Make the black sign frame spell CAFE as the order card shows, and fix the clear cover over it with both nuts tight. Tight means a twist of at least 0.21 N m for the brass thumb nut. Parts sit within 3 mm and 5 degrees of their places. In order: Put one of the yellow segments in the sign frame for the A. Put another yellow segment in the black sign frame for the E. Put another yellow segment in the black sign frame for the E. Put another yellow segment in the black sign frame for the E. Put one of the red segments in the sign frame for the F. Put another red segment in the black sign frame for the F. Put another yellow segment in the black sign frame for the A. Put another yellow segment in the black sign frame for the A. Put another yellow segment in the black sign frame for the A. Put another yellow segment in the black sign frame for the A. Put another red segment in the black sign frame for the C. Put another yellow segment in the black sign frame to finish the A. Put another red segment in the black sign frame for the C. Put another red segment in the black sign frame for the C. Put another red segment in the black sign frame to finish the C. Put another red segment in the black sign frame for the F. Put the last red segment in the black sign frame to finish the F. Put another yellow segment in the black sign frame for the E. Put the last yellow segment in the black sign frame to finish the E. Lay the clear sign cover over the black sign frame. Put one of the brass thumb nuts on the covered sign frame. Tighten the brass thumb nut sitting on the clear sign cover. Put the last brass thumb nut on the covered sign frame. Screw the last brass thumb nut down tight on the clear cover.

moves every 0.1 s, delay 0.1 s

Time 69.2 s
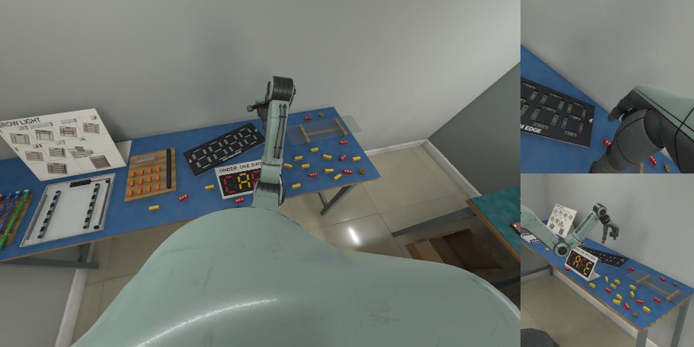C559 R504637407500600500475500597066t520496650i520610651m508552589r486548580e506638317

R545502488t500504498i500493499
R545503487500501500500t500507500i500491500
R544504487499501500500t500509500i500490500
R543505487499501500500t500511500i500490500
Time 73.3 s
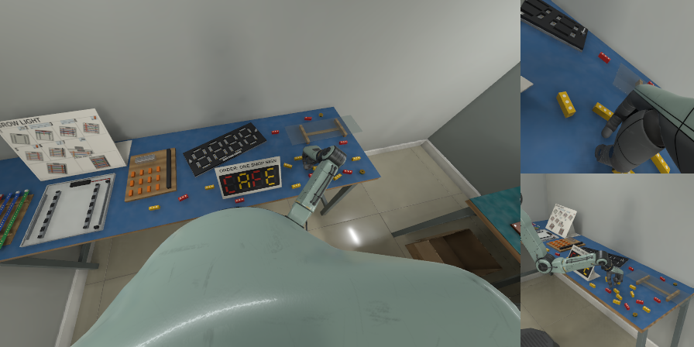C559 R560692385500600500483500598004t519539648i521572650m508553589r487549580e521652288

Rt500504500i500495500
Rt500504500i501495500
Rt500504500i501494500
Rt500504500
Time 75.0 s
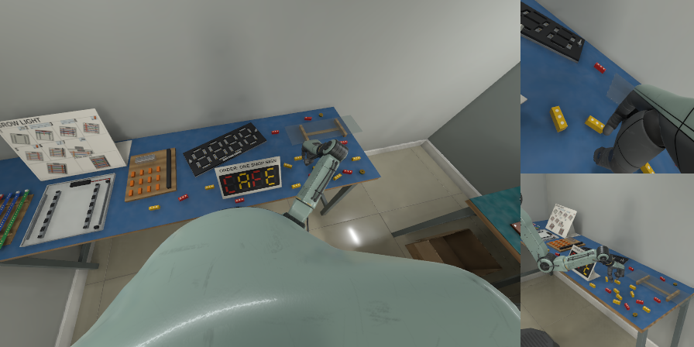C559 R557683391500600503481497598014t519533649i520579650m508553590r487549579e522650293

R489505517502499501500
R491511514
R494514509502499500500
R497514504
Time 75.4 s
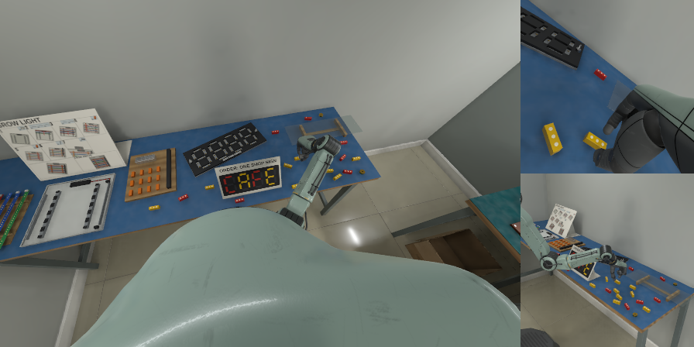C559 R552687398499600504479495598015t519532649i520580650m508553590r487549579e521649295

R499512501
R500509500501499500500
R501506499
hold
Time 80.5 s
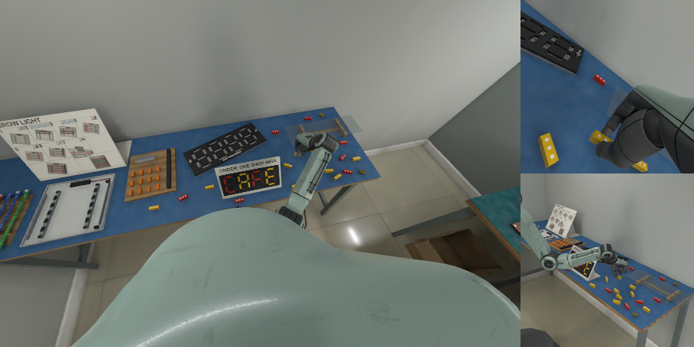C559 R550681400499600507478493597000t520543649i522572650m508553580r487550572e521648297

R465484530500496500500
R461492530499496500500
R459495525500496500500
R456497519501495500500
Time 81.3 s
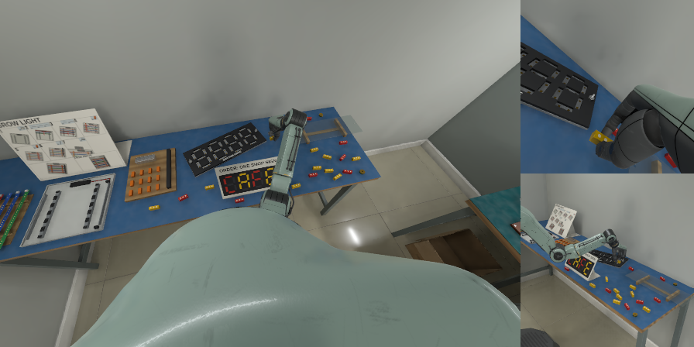C559 R512673419499600505465495594000t520543649i522572650m508553580r487550572e508644310

R451501495500495500500
R451500496500495501500
R450502496500496501500
R450502495500496500500
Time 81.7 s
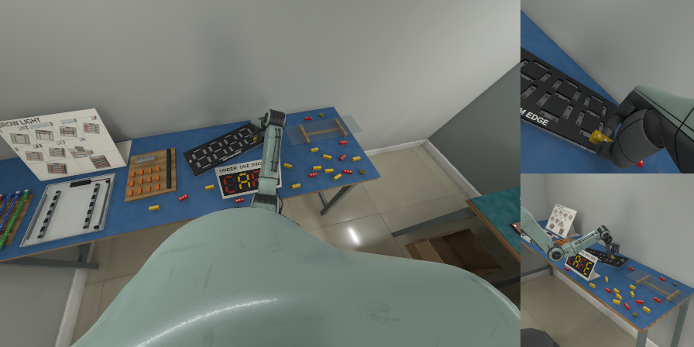C559 R493673418498600506460494591000t520543649i522572650m508553580r487550572e501645308

R451500495500495500500
R451500496500495501500
R451500497500496501500
R451501497500496500500
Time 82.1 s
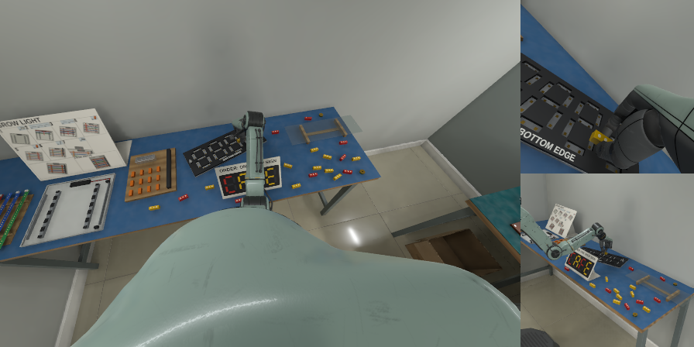C559 R470674416498600505453494588000t520543649i522572650m508553580r487550572e493646307

R452503496500497500500
R454506495500498500500
R461511495
R469515496500499501500
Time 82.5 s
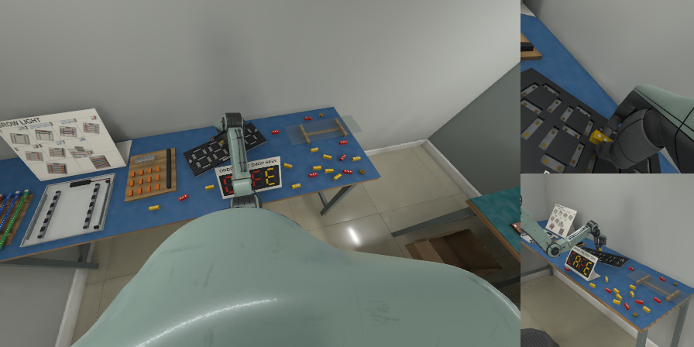C559 R447676414498600505449495586000t520543649i522572650m508553580r487550572e483645307

R481519498
R490521499
R497518499
R499512499
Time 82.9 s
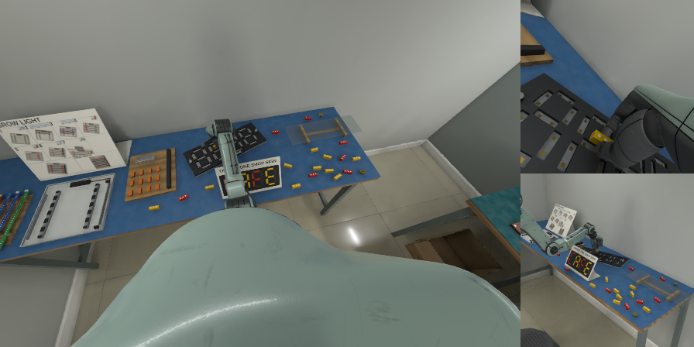C559 R439684413498600504449495586000t520543649i522572650m508553580r487550572e481646305

R500506500
R500502500
hold
hold
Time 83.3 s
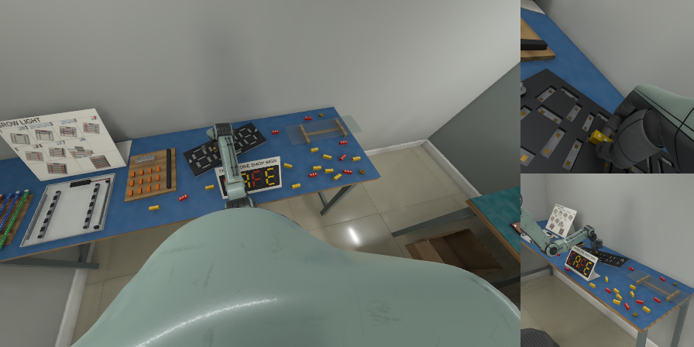C559 R439687413497600505449495586000t520543649i522572650m508553580r487550572e481647305

R500502500
R499504500499501499500
R499505499
R500504500500500500500
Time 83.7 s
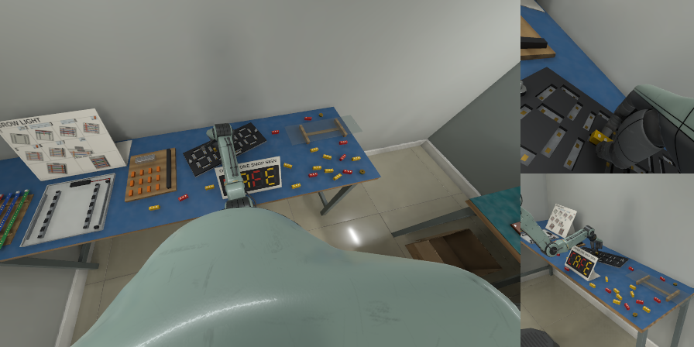C559 R438688413498600504450496586000t520543649i522572650m508553580r487550572e481646305

R500502500
hold
hold
hold
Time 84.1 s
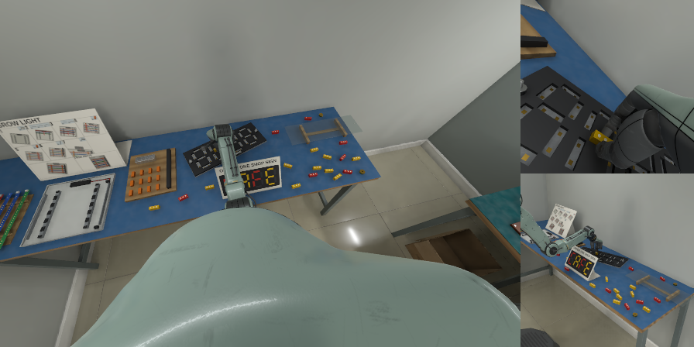C559 R438689413498600504449495586000t520543649i522572650m508553580r487550572e481646305

hold
R499500499500499500500
R499501500
R500501500
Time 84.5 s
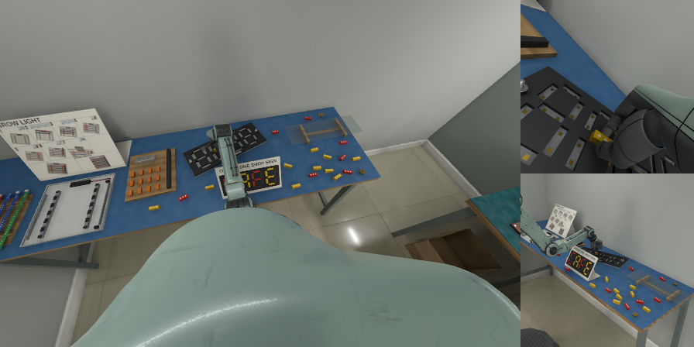C559 R438689413498600504449495586000t520543649i522572650m508553580r487550572e481646305

hold
R500501500
hold
R500500500
hold
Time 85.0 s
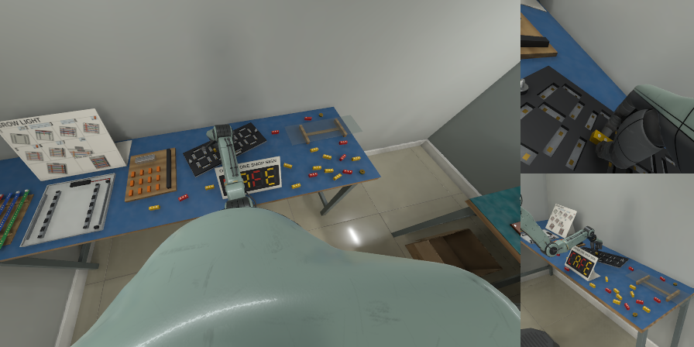C559 R438689413498600504449495586000t520543649i522572650m508553580r487550572e481646305

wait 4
Rt501504499i500496499r500500499
Rt500502500i500498500
Rt500499500i501500500r500500501
Ri500501500r500500501
Rt500499500
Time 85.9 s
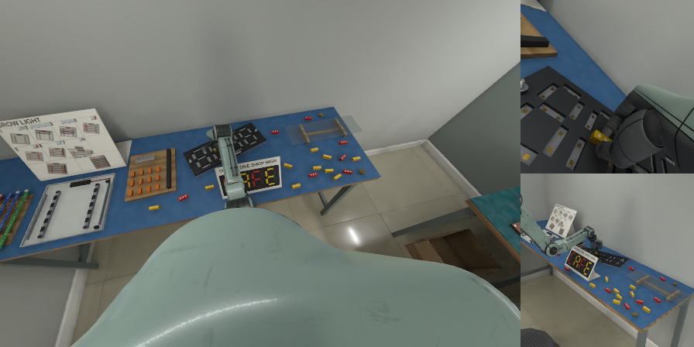C559 R438689413498600504449495586002t520542649i522573650m508553580r487550572e481646305

Rt500499500i499501500
Rt500497500i500502500
Rt500492500i499506500m500500502r500500501
Rt500491500i499505500m500499504r500499504
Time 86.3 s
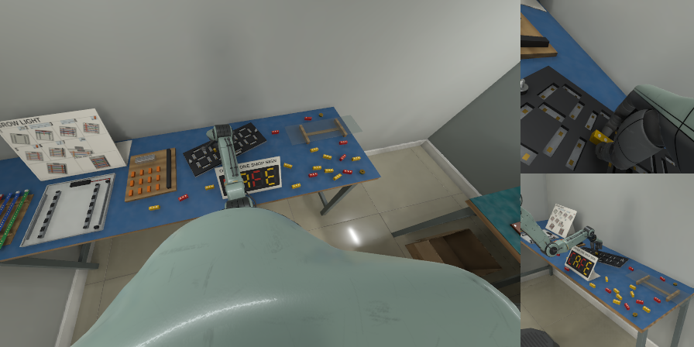C559 R438689413498600504449495586003t520541649i521574650m508553580r487550572e481646305

Rt500491500i499502500m500498505r500499505
Rm500499504r500499505
Rm500500503
Rm500500503r500500502
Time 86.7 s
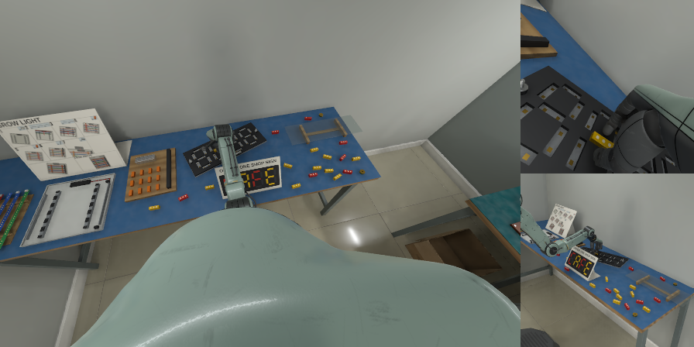C559 R438689413498600504449495586014t520532649i520579650m508551585r487549577e481646305

Rt500499500m500501503
Rt500500499
R500500500
R500493500t500501500
R500484500t500501501
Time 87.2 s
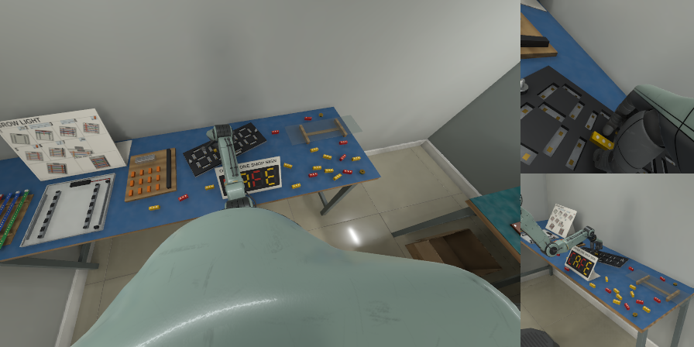C559 R438688413498600504449495586015t520532648i520578650m508552589r487549579e481646305

R505476500t500502501
R512470501
R525473501500501500500
R538480502499502500500
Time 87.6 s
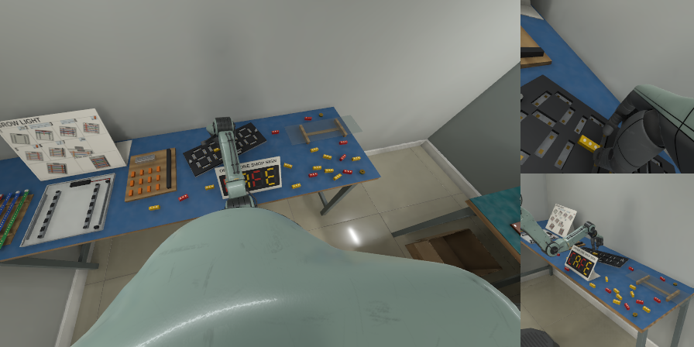C559 R444676413498600505449495586013t520534649i520578650m508552589r487549579e483646307

R546488502499503500500
R548493502499505500500
R548498502499506499500
R547498502499506499500
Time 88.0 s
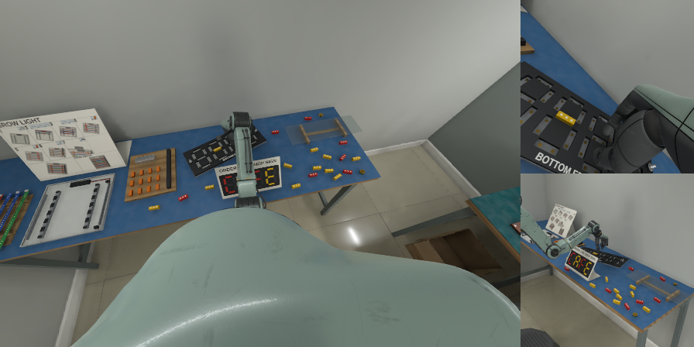C559 R465673414498600504455496589013t520534649i520578650m508552589r487549579e490647307

R547498501499506500500
R548498501499506500500
R548498502499506499500
R548497503500506499500
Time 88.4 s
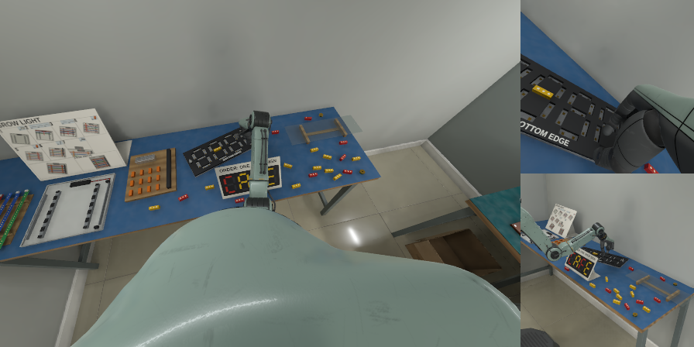C559 R484672414498600503463496593013t520534649i520578650m508552589r487549579e496647306

R547498502500506499500
R547498501499506499500
R547497501499506500500
R547497501500506500500
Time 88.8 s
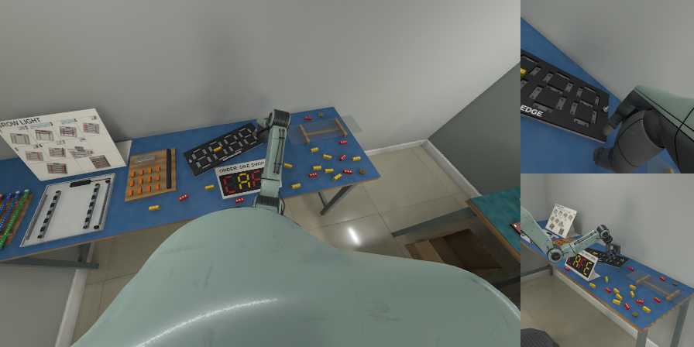C559 R508671415499600502473497596013t520534649i520578650m508552589r487549579e506645307

R547499498500506499500
R547500494499506499500
R546501489499506499500
R545502485500506500500
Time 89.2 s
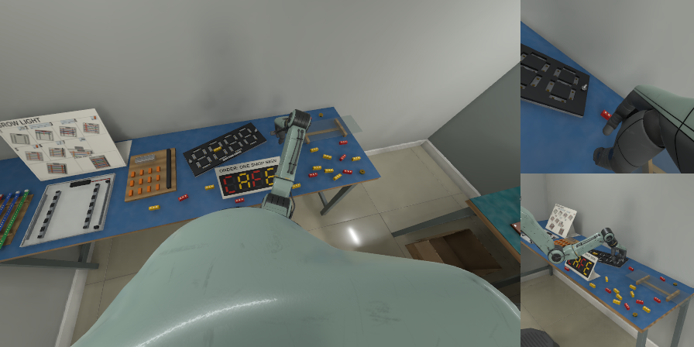C559 R529671412500600502482498598013t520534649i520578650m508552589r487549579e514645307

R543504480500506500500
R541505475499506499500
R539506473499506499500
R538506474499506499500
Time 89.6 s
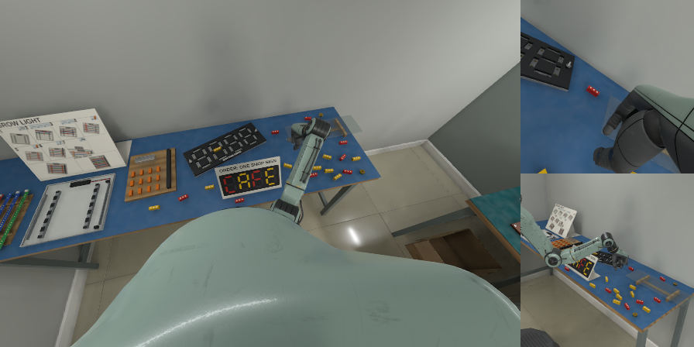C559 R545672403500600502490498599013t520534649i520578650m508552589r487549579e518646302

R538507474499504500500
R538506474500502500500
R537508474
R536512474
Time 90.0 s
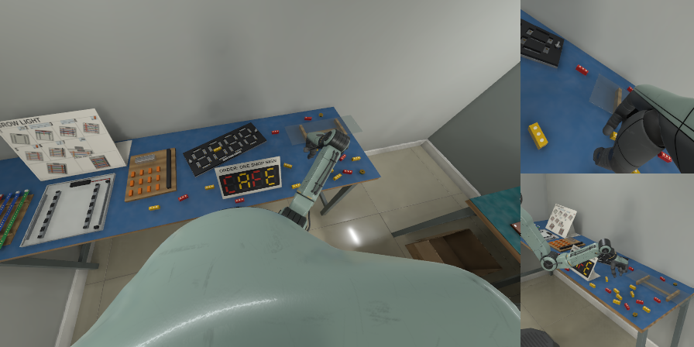C559 R564676390500600502495498600013t520534649i520578650m508552589r487549579e525649293

R530517478
R522521484
R514523491
R506522496
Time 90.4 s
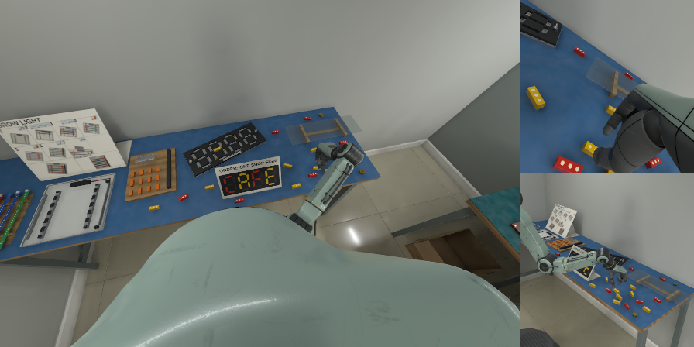C559 R575683383500600501495499600013t520534649i520578650m508552589r487549579e527650290

R501518499i500501500
R500514500
R500510500
R500506500
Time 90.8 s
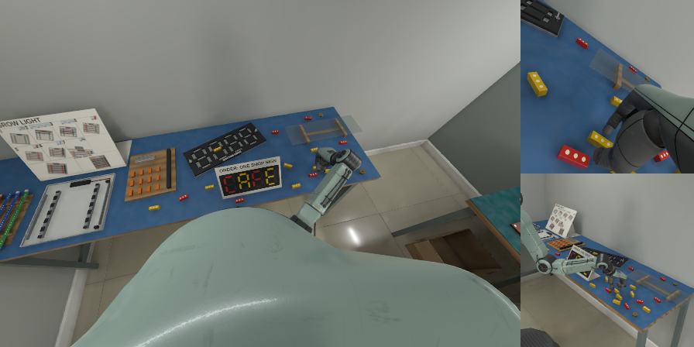C559 R576691382500600501495499600013t520534649i520579650m508552589r487549579e527650288

R500503500
hold
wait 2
R499500501t500503500i501496500
R499501501t500505500i501494500
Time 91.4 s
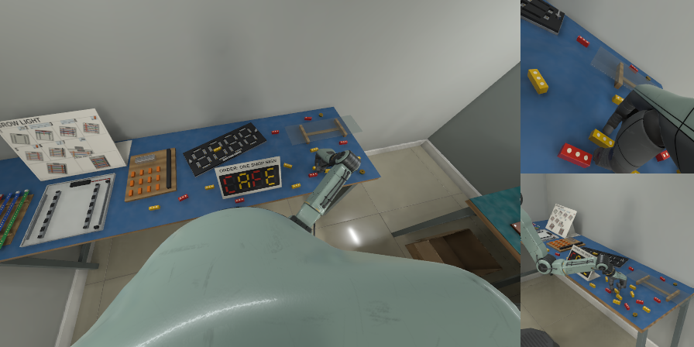C559 R576692382500600501495499600013t520534649i520579650m508552589r487549579e527651288

Rt500505500i501494500
Rt499505500i500494500
Rt499505500i500494500
Rt500505500i501494500
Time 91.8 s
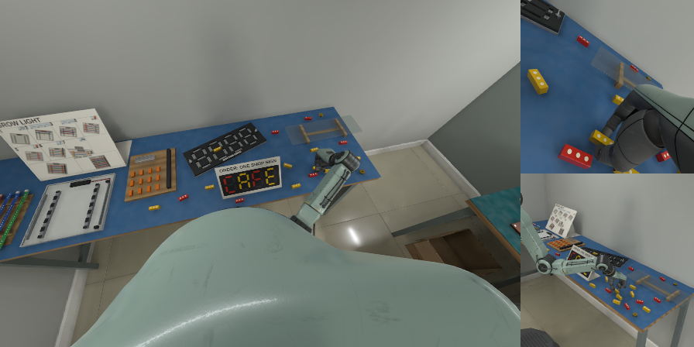C559 R575692382500600501495499600003t519540649i521572651m508552589r487549579e527651288

Rt501502499i501497499
Rt501505498i501494497m500500498r500500498
Rm500500496r500500496
Rt501507498i501493498
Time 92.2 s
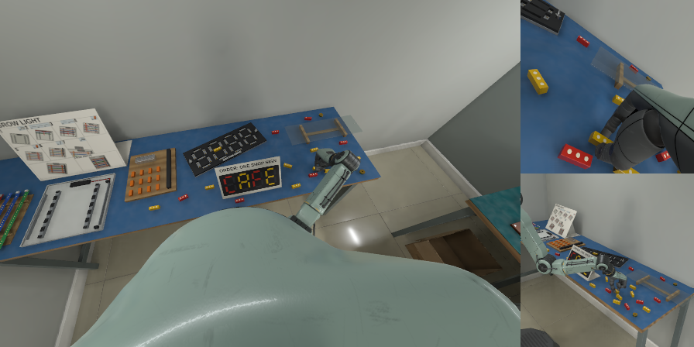C559 R575692382500600501495499600002t520540649i522570650m508552589r487549579e527651288

Rm500500496r500500497
Rm500500496r500500497
R500498500
R500491500m500500497r500501497
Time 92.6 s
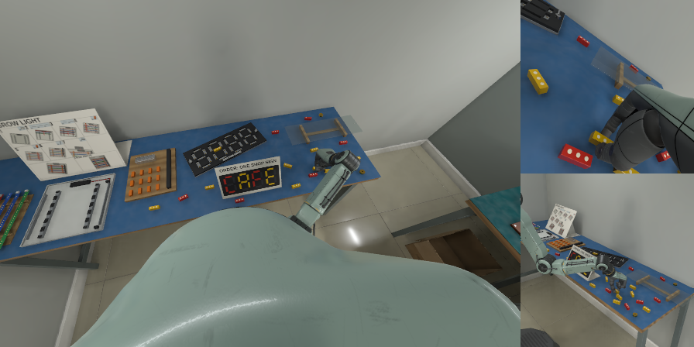C559 R575692382500600501495499600001t520541649i522570650m508553583r487549574e527651288

R499482501
R495472504
R490467507499501500500
R479470515499506500500
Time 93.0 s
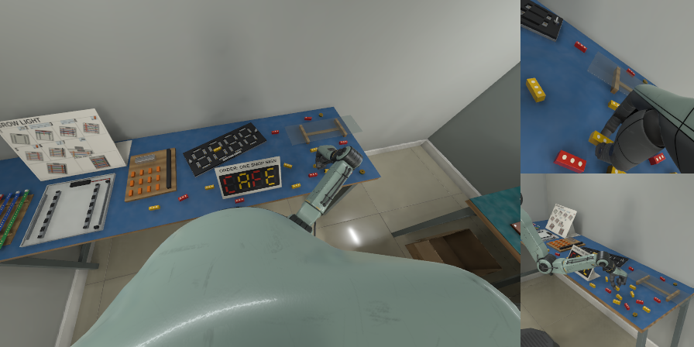C559 R574683384500600501495499600001t520541649i522570650m508553581r487550571e527649290

R469476523500512500500
R463485528500515500500
R461492530499516500500
R461496530499516500500
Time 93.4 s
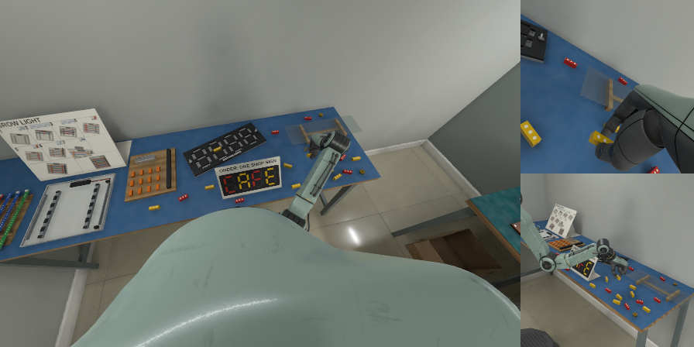C559 R560674394500600500514500599001t520541649i522570650m508553581r487550571e519649296

R461497530500516500500
R460498530500517500500
R458498529500517500500
R456499526500516499500
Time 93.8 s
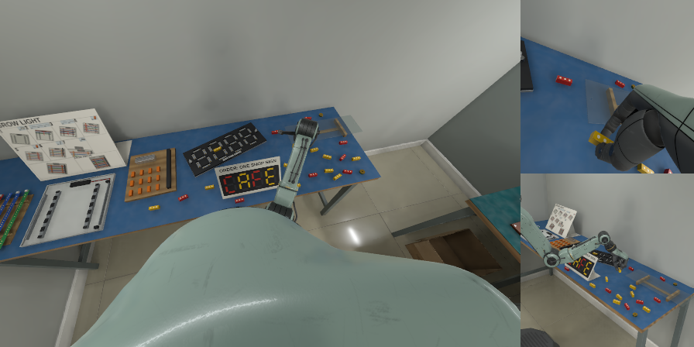C559 R545673406500600499536501593001t520541649i522570650m508553581r487550571e512648301

R455499523500516499500
R454500521500517500500
R454499518500517500500
R453501514500516500500
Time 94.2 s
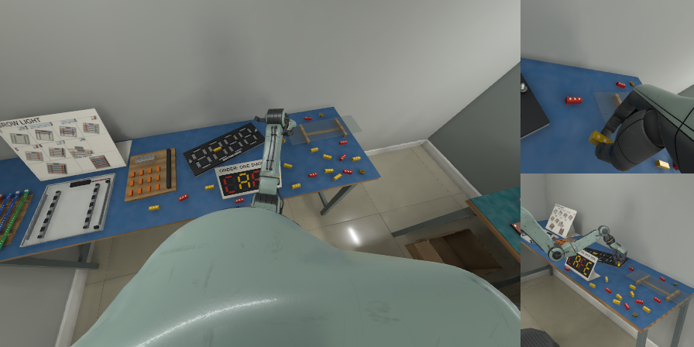C559 R525672417500600499559501581001t520541649i522570650m508553581r487550571e502644310

R452502512500516500500
R451502512500516500500
R452502512500516500500
R453504512499514500500
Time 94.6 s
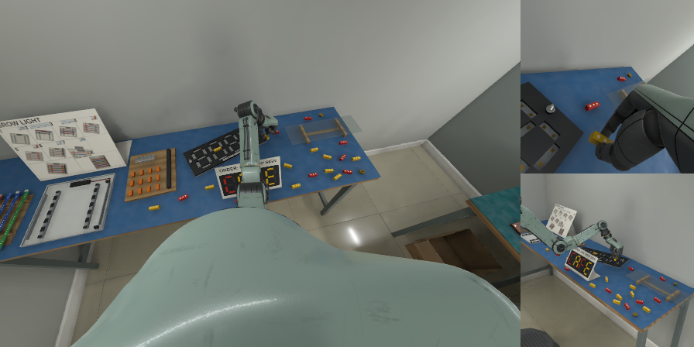C559 R500673424500600499580501561001t520541649i522570650m508553581r487550571e486636320

R455506511499511500500
R461511508500506500500
R469516506
R481520504
